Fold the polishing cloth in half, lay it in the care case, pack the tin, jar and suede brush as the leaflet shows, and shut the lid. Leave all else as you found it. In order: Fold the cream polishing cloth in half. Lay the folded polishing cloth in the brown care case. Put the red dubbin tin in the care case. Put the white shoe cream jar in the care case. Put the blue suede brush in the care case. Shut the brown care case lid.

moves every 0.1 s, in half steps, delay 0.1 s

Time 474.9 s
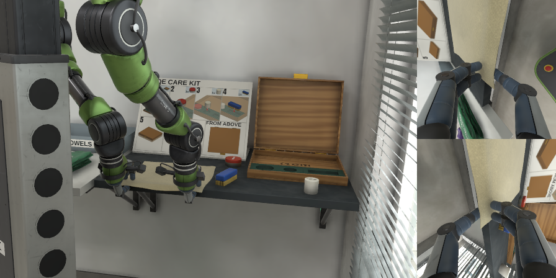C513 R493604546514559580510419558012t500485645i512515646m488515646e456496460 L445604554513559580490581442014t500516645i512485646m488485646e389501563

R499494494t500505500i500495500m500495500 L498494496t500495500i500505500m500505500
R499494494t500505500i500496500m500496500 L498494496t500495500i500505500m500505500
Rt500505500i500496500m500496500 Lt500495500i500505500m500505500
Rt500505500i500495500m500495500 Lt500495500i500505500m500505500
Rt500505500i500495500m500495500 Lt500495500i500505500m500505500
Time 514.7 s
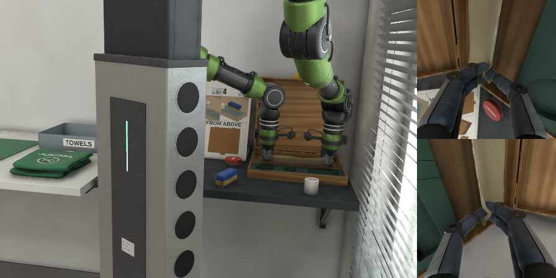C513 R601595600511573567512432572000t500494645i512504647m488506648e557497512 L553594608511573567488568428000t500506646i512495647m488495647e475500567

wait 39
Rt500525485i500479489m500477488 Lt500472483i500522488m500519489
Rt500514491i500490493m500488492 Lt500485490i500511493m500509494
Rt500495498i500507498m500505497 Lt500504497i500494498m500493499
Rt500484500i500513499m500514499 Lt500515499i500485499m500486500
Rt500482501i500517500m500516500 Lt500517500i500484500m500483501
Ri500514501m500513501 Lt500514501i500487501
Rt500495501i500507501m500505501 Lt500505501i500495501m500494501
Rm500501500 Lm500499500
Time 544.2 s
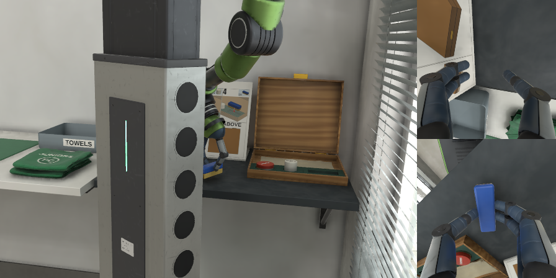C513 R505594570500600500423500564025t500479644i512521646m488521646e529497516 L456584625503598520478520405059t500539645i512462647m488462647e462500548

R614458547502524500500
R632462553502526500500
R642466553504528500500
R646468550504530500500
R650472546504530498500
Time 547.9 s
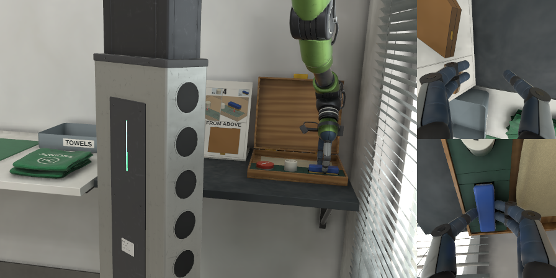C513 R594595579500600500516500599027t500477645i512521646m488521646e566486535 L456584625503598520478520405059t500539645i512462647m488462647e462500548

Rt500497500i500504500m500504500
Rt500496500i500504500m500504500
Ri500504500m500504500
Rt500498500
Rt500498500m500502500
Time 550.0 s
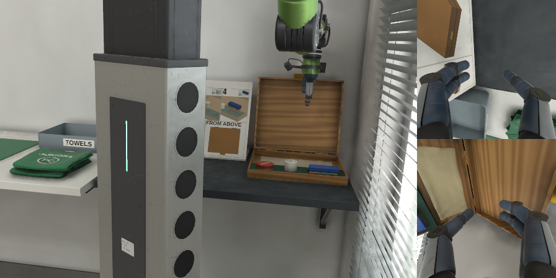C513 R585543623509583556513444582045t500468646i512531647m488531647e555494524 L456584625503598520478520405059t500539645i512462647m488462647e462500548

R488414601537500493500
R497444594531500495500
R504474587
R509502575
R509520557
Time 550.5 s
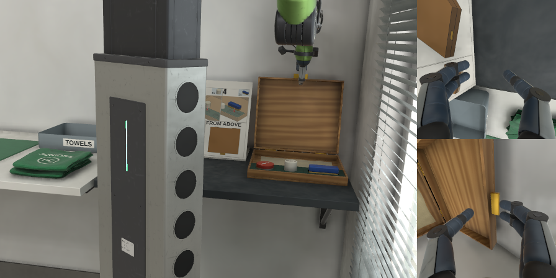C513 R584529644512569571511428568045t500468646i512531647m488531647e555490533 L456584625503598520478520405059t500539645i512462647m488462647e462500548

R506528541t500506500i500495500m500495500
R504528524
R503520514i500495500m500495500
R501512506t500502499i500499500m500499500
R502504504t500506498i500496499m500496499
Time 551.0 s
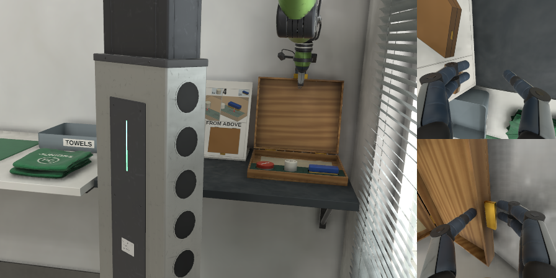C513 R585535652512568572511427567035t500474646i512526647m488526647e557485540 L456584625503598520478520405059t500539645i512462647m488462647e462500548

Rt500503500i500499500m500498500
Rt500506499i500495499m500495499
Rt500497501i500500501m500499501
hold
Rt500496501
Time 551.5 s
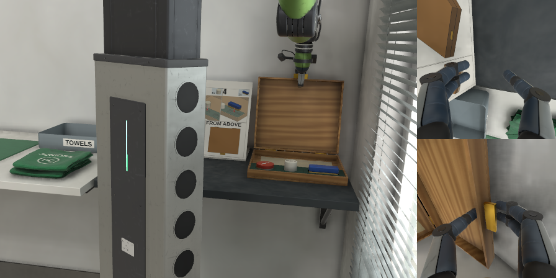C513 R585535653512568572511427567028t500478645i512523646m488523646e557485541 L456584625503598520478520405059t500539645i512462647m488462647e462500548

hold
hold
R498498496
hold
hold
R500498496
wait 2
R495492467496500502500
R490484439492500501500
R484480410488500503500
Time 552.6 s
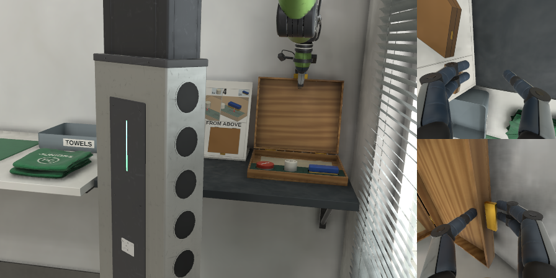C513 R585535652512569572511427568032t500475646i512524647m488524647e557485540 L456584625503598520478520405059t500539645i512462647m488462647e462500548

R483480398486500503500
R482484392488500503500m500500499
R482490390490500501500
R482496390490500501500
R482502392492500501500
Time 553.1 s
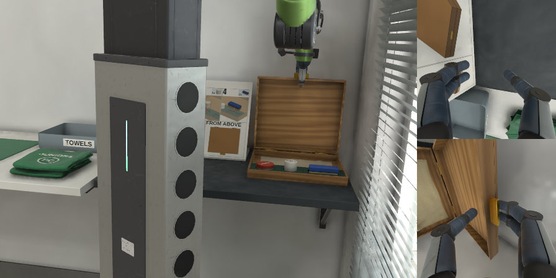C513 R582531632511575566512434574032t500475646i512525647m488524647e554493527 L456584625503598520478520405059t500539645i512462647m488462647e462500548

R482510396
R483516400
R483518404m500499500
R484522408502500500500
R484528410
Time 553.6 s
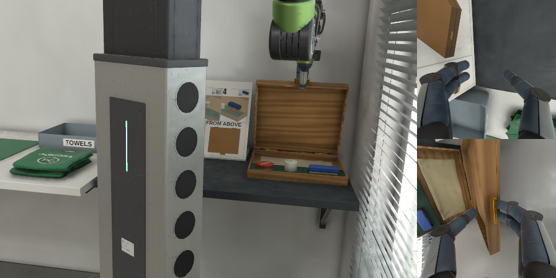C513 R578534611511577563513436576032t500475646i512525647m488524646e549499509 L456584625503598520478520405059t500539645i512462647m488462647e462500548

R484536412506500499500t500496500i500503500m500504500
R484550414508502499500
R486562416510504497500
R487572420510506497500t500496500i500504499m500504500
R487578424510506497500
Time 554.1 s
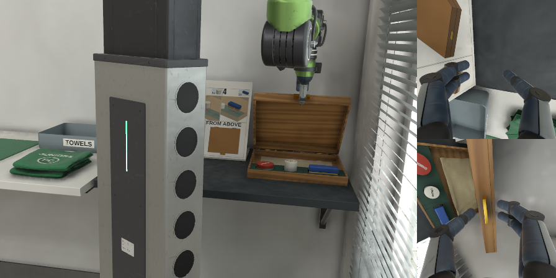C513 R575542593512574566513433573039t500471646i512527647m488527647e543501489 L456584625503598520478520405059t500539645i512462647m488462647e462500548

R488580433510508499500t500496500i500505500m500504500
R489582441510508499500t500497499
R493582449506508499500t500497499
R492582455504508498500i500501500
R494580461504508498500
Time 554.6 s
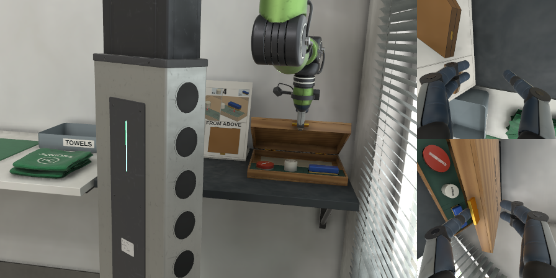C513 R573559580516570570516428568049t500465645i512532647m488532647e536499473 L456584625503598520478520405059t500539645i512462647m488462647e462500548

R495578467502508498500m500501500
R496574474502506500500
R496568480500506500500t500502501
R498560484
R497554488t500503501
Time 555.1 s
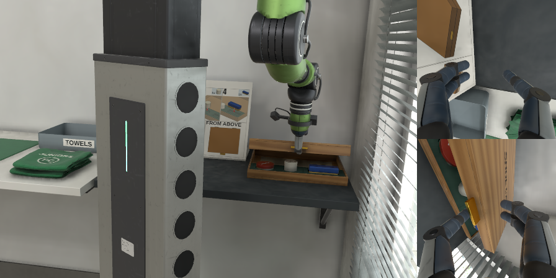C513 R573573574520568570518427566051t500464645i512532647m488532647e535499469 L456584625503598520478520405059t500539645i512462647m488462647e462500548

R499550490500502500500t500503500
R499546492
R499540494500502500500
R498536496t500502499
R498532498
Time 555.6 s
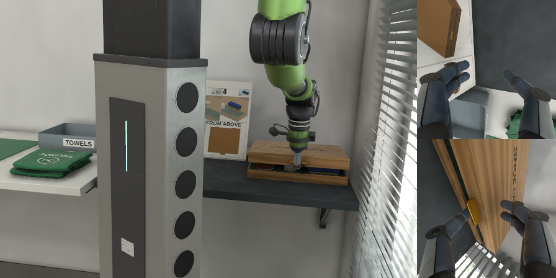C513 R572585572521568570520427565050t500466646i512532647m488533647e536499471 L456584625503598520478520405059t500539645i512462647m488462647e462500548

R498530498500502500500t500502499
R500520498
R498510496t500502500
R496500482
R493492467t500497500i500504500m500504500
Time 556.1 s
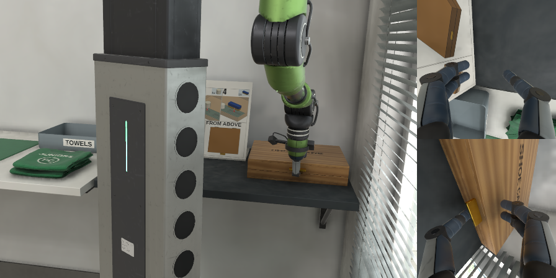C513 R572591572522568570520427565049t500467645i512532647m488533647e536499473 L456584625503598520478520405059t500539645i512462647m488462647e462500548

R492472457494500501500t500489500i500511500m500510500
R494450457486500505500t500488500i500510500m500510500
R495420465475500508500t500492500
R497400472467500511500
R496398480467500511500
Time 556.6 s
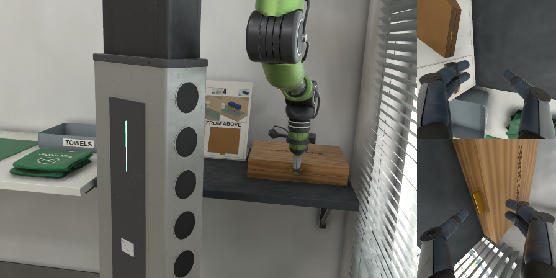C513 R571586565521572567521430568067t500457645i512541647m488541647e533498467 L456584625503598520478520405059t500539645i512462647m488462647e462500548

R496412484471500509500
R497442490481500506500
R499470494490500503500
hold
hold
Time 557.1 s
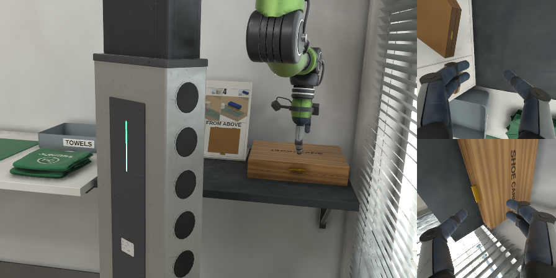C513 R571569561516584551525446581070t500456645i512543647m488543647e534498468 L456584625503598520478520405059t500539645i512462647m488462647e462500548

hold
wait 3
R500500502
hold
hold
hold
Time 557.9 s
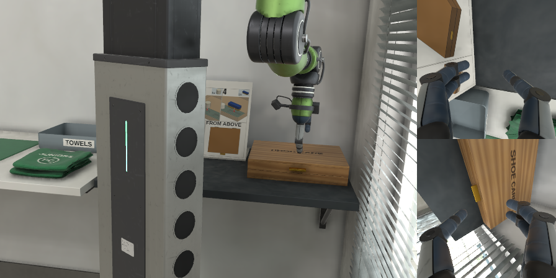C513 R571569561516585551525447581070t500456645i512543647m488543647e534498468 L456584625503598520478520405059t500539645i512462647m488462647e462500548

hold
hold
hold
hold
hold
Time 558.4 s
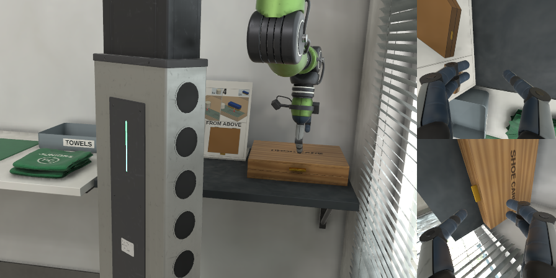C513 R571569561516585551525447581070t500456645i512543647m488543647e534498469 L456584625503598520478520405059t500539645i512462647m488462647e462500548

hold
